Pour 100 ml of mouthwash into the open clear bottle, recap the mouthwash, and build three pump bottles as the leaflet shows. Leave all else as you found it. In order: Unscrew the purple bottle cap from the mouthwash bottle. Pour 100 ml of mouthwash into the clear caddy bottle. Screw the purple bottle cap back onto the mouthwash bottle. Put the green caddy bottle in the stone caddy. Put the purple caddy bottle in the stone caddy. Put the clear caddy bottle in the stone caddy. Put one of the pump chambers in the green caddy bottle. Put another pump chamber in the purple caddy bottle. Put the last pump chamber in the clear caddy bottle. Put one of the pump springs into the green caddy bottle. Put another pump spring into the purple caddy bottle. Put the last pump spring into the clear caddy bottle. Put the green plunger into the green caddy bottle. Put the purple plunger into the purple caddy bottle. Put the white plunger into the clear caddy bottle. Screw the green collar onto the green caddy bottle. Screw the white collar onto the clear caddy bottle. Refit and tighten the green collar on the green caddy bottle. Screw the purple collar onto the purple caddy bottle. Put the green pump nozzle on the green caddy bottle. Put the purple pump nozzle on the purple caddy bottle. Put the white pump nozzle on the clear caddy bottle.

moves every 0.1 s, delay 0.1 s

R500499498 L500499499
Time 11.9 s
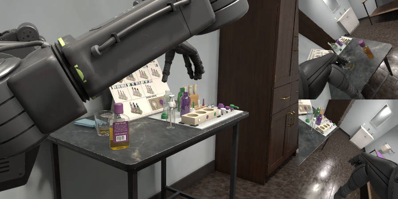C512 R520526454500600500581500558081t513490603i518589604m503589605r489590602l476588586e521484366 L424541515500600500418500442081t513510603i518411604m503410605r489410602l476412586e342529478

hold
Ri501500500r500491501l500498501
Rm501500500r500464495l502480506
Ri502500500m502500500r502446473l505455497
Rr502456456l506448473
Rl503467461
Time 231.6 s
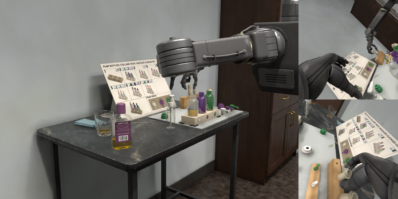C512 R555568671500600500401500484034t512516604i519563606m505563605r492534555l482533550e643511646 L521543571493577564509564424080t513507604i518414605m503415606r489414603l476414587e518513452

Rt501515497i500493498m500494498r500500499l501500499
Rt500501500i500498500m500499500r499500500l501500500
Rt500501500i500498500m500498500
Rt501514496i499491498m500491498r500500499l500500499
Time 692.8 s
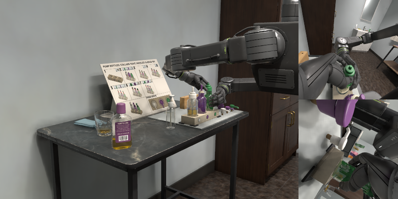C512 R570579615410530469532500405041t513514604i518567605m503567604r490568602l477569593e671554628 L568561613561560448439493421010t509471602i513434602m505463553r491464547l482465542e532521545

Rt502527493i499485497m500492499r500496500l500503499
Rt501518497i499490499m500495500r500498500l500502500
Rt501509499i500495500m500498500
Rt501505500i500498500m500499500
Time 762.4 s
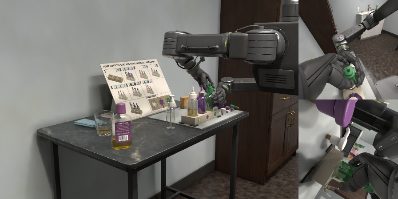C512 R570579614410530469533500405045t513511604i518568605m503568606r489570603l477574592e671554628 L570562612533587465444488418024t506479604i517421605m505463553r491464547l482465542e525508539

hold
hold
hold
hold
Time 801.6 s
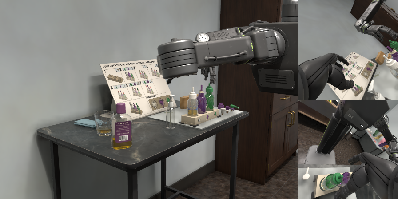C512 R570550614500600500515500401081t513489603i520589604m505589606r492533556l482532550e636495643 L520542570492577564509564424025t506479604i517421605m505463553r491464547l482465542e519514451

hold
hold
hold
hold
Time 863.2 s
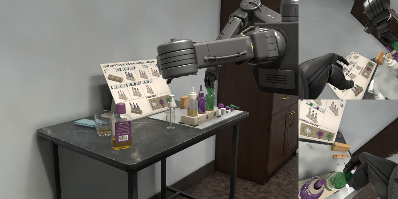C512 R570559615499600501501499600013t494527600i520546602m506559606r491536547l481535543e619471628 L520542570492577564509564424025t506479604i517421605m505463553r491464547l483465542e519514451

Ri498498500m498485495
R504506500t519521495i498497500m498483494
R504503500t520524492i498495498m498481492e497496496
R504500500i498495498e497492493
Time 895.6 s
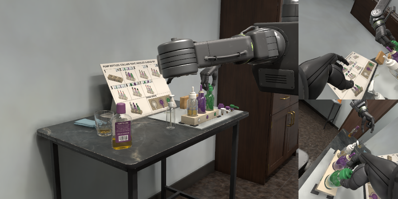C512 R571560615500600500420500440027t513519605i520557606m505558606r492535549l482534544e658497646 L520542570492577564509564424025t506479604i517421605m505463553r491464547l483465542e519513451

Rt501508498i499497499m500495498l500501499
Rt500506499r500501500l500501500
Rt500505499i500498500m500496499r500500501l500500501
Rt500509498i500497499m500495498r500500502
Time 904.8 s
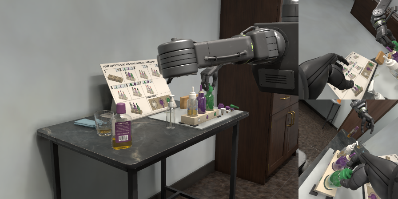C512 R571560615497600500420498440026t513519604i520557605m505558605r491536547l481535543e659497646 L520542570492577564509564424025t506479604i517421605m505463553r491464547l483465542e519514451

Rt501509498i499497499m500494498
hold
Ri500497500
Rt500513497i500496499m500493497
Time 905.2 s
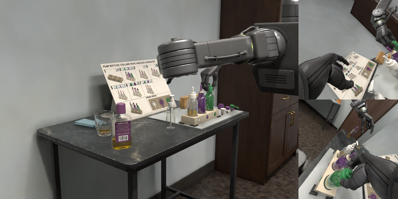C512 R571560615497600500420498440027t513518604i520558605m505558605r491536547l481535543e659497646 L520542570492577564509564424025t506479604i517421605m505463553r491464547l483465542e519514451

Rt501518495i499492498m500490496
Rt501519495m500489496
Rt501520495
Ri499492498
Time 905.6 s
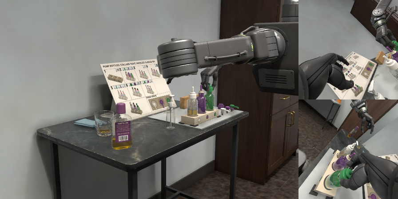C512 R571560615497600500420498440026t513519604i520557605m505558605r491536547l481535543e659497646 L520542570492577564509564424025t506479604i517421605m505463553r491464547l483465542e519514451

hold
Rt500517496i499493499m500490497
Rt500515496i499494499m500491497
Rt500513497i499495499m500492498
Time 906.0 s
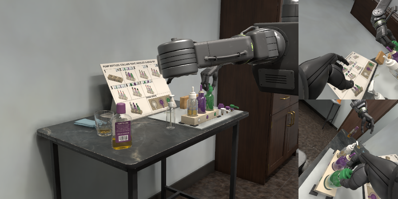C512 R571560615497600500420498440026t513519604i520557605m506559605r491536547l481535543e659497646 L520542570492577564509564424025t506479604i517421605m505463553r491464547l483465542e519514451

Rt500511498i499496499m499493498
Rt500508498i500497499m499494498
Rt500507499i500498500m500495499l501500501
Rt500506499i500499500r500499501l501499502
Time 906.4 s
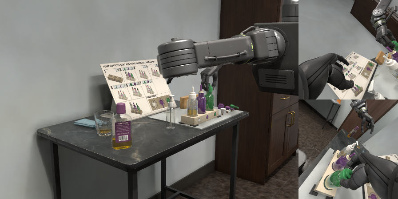C512 R571560615497600500420498440027t513518605i520557605m505559605r491536547l481535543e659497646 L520542570492577564509564424025t506479604i517421605m505463553r491464547l483465542e519514451

Rt500509498i499497499m500494498r500499502
Rr500500501
Rt500507498i500498499m500495498
Rt500510498i500497500m500494498
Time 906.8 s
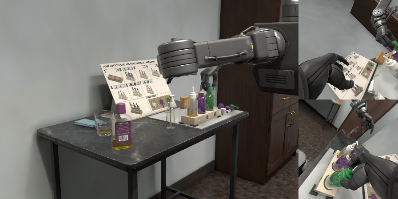C512 R571560615497600500420498440027t513518604i520557605m505558605r492536549l482534545e659497646 L520542570492577564509564424025t506479604i517421605m505463553r491464547l483465542e519514451

Rt501516496i499494499m500491497
Rt501524493i499490497m499487495l500500499
Rt502526492i499489497r500500499l500501499
Rt501523494i499491498
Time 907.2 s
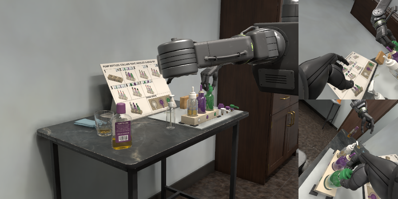C512 R571560615497600500420498440025t513519604i520556605m505558605r492536549l482534544e659497646 L520542570492577564509564424025t506479604i517421605m505463553r491464547l483465542e519514451

Rt501520494i498493498m500489496r500501498l500501499
Rt501515496i498495499m501491497
Rt500512497i499496499m501493497
Rt500509498i500497499m500494498
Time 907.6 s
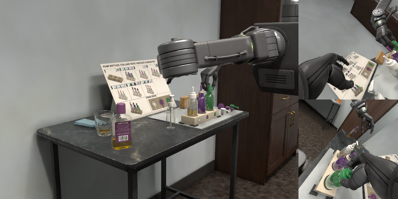C512 R571560615497600500420498440026t513519604i520557605m506558605r492536547l482535543e659497646 L520542570492577564509564424025t506479604i517421605m505463553r491464547l483465542e519514451

Rt500507499i500498500m500495499
Rt500506499i500499500r500499501l501499501
Rt500510498i499497499m500493498
Rt500509498m500494498
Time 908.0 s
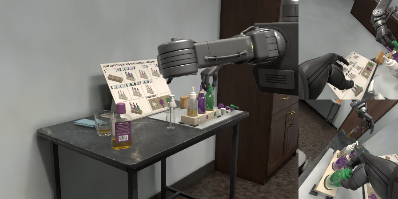C512 R571560615497600500420498440027t513518604i520558605m506559606r492536548l482535544e659497646 L520542570492577564509564424025t506479604i517421605m505463553r491464547l483465542e519514451

Rt500508498i500498499r500500501
Rt500510498i500497500m500493498
Rt501515497i499495499m499491497
Rt502522494i499491498m499488495r500500499
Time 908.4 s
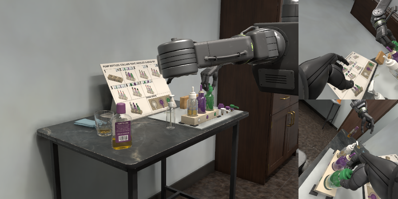C512 R571560615497600500420498440027t513519604i520557605m505559605r492536549l482534544e659497646 L520542570492577564509564424025t506479604i517421605m505463553r491464547l483465542e519514451

Rt502521495i499492498m499488496l500501499
Rt501517495i499493498m500490496
Rt500514497i499495499m500491497
Rt500510498i499497499m500493498r500501499
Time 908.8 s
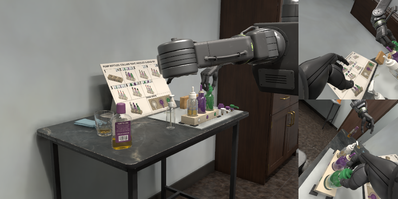C512 R571560615497600500420498440026t513519604i520557605m505558605r492536548l482535543e659497646 L520542570492577564509564424025t506479604i517421605m505463553r491464547l483465542e519514451

hold
hold
R500500499t500513497i499495499m500492497
R500502499t500515496i499494499m500491497
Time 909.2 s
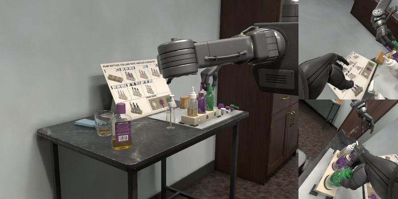C512 R571560615497600500420498440027t513519605i520557605m505559605r492536547l482535543e659497646 L520542570492577564509564424025t506479604i517421605m505463553r491464547l483465542e519514451

R500503499t500516496m500490497
R501504499t500517496i499493499
R501503499
R501503499t500515496i500494498
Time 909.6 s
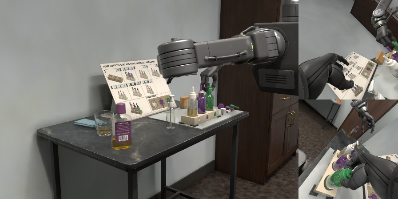C512 R571561615497600500420498440026t513519604i520557606m505558606r492536547l482535543e659498646 L520542570492577564509564424025t506479604i517421605m505463553r491464547l483465542e519514451

R501504500500501500500t499512497i500496499m501492497
R501504500500510499500t499510498i500497499m501493498
R501504501500522499500t499511498
R501504500500536499500t500517496i499494499m499491497e505495499
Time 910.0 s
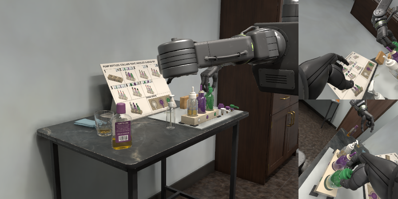C512 R571562615498600501415498448027t512518604i520557605m506558605r492536547l482535543e659497646 L520542570492577564509564424025t506479604i517421605m505463553r491464547l483465542e519514451

R501504500500546500500t502522494i499493498m499489496e505504500
R500504500500554501500i499492498m499488496
R499503501500563502500
R498502502500569502500t504522494i498492498m500487496
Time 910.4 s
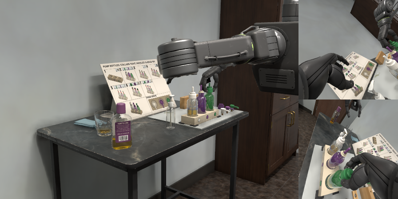C512 R571562614500600502400500499025t511520604i521556605m505559605r492536547l482535543e659498646 L520542570492577564509564424025t506479604i517421605m505463553r491464547l483465542e519513451

R498502502501573503500e451504501
R499502502501575502500e430480493
R499503500501575502500e412445477
R501503502502575501500e405424458
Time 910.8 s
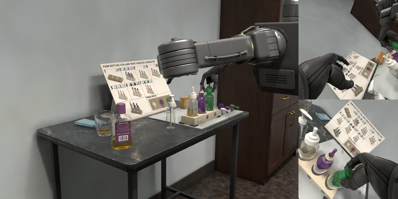C512 R570562615501600500430500572026t511519604i520556605m506559605r492536547l482535543e641494644 L520542570492577564509564424025t506479604i517421605m505463553r491464547l483465542e519513451

R502502504503575500500t504521494i499493498m499488496e409424443
R504502505504575499500e420438436
R504502504503575498500e432454435
R504502503502575499500t505524493i499491498m499487496e444470441
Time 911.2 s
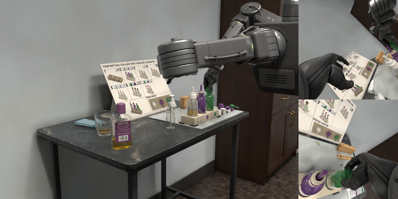C512 R571563616502600501504499600026t513519604i520557605m506558604r492536547l482535543e616472626 L520542570492577564509564424025t506479604i517421605m505463553r491464547l483465542e519514451

R503502502502575500500t504525492i499490498m499486496e455483450
R503502501502567500500t503526491i499490497e467494464
R502502499501545500500t502524492m499488496
R501502499500524500500t501521494i498492498m500489496
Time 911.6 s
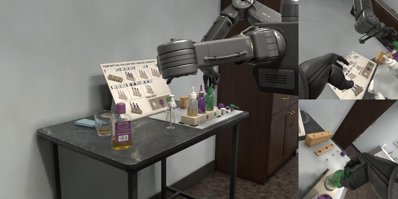C512 R571562616503600500570498571025t514519604i520556605m505558605r492536547l482535543e605467613 L520542570492577564509564424025t506479604i517421605m505463553r491464547l483465542e519514451

Rt501519495i498493499m500490497
Rt501517496i499494499m500491497
Rt500514497i499495499m500492498
Rt500511498i500496499m500494498
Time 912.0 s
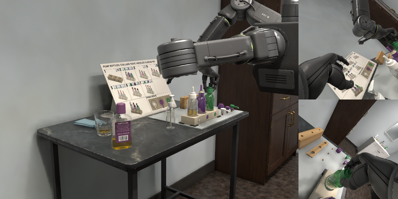C512 R571562616503600500575498566026t514519604i520557606m505558605r492536547l482535543e604468612 L520542570492577564509564424025t506479604i517421605m505463553r491464547l483465542e519513451

Rt499509498i499498499
hold
Rt500514497i499495499m500492498
Rt501522494i499491498m500489497r500499501
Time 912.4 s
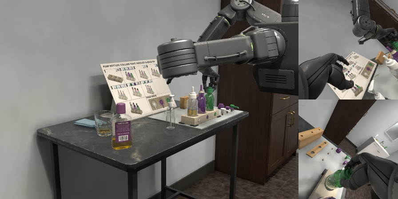C512 R571563616503600500576498565027t514519604i519557605m505558605r492536547l482535543e604468612 L520542570492577564509564424025t506479604i517421605m505463553r491464547l483465542e519513451

Rt502532488i499486496m499484494
Rr499500500
Rt502529489i498487496
Rt501526491i498489497m500486495
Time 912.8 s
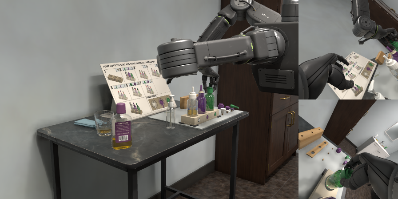C512 R571563616503600500576498566025t514520604i520556605m504558605r491536547l482535543e604468612 L520542570492577564509564424025t506479604i517421605m505463553r491464547l483465542e519513451

Rt501522493i498491497m501488496
Rt500517495i499493498m501490497
Rt499512497i499496499m501492498
Rt499509498i499497499m500494498
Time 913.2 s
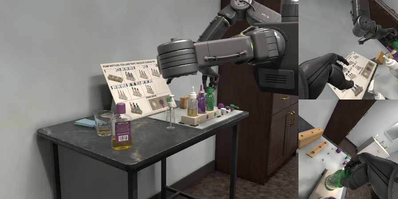C512 R571563616503600500576498566026t514519604i520557605m505558605r491536547l482535543e604468612 L520542570492577564509564424025t506479604i517421605m505463553r491464547l483465542e519513451

Rt499507499i499498500m500495499
Rt499510498m500494498
Rt499516497i499494499m500492498r500500501l500499501
Rt500524493i499490497m500488496
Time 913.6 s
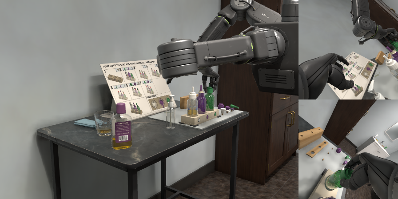C512 R571563616503600500576498565027t513519604i519557605m505558605r491536548l482535543e604468612 L520542570492577564509564424025t506479604i517421605m505463553r491464547l483465542e519513451

Rt501526491i499489496m500486495
Rt501525492i499489497r500500499l500500499
Rt501523493i499491498m499487496l500501499
hold
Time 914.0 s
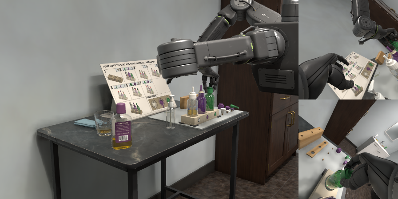C512 R571563616503600500576498565025t513520604i520556605m506558605r491536548l481535543e604468612 L520542570492577564509564424025t506479604i517421605m505463553r491464547l483465542e519513451

Rt500519494i499493498m499489496
Rt500516496i499495498m500491497
Rt499512497i499497499m501493498
Rt499510498i499498500
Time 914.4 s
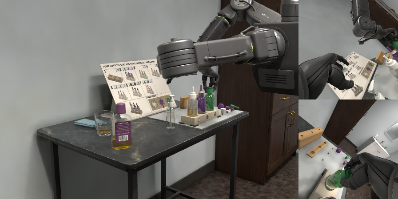C512 R571563616503600500576498565026t513519604i520557605m505559605r491536547l481535543e604468612 L520542570492577564509564424025t506479604i517421605m505463553r491464547l483465542e519513451

R502500500t499507499m500495499
R502496499500500502500t500502500i500499500m499498500
R503493498500499503500t500500499i500500499m499500500
R503493498500493503500t500499500i500501500m500501500
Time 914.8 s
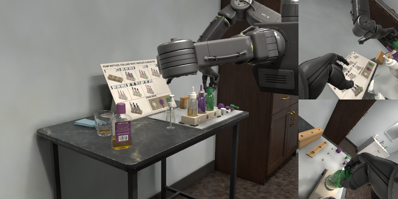C512 R571562616501600500575499566028t513517605i520558605m505559605r491536547l481535543e605467613 L520542570492577564509564424025t506479604i517421605m505463553r491464547l483465542e519513451

R502495499500484502500t500499500i500502500m500502500
R501497499500467501500t500498500i500503500m500503500
R501499500500452500500t500495500i500507500m500506500r500500501l500500501
R501500500500441499500t500495500i500507500m500506500l501498502e522493515
